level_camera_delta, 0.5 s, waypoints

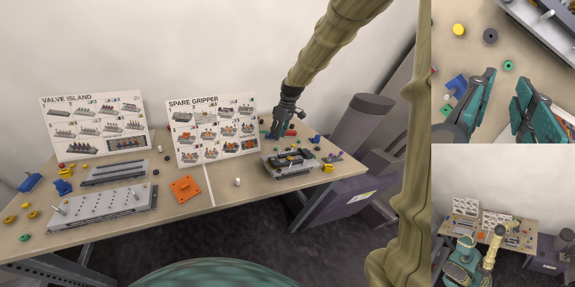R 307 409 588, 0 100 0, -82 0 -57, 30. Base. Camera 502, 0 63 78, 100 0 0

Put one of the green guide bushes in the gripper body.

R498571496 B500500500
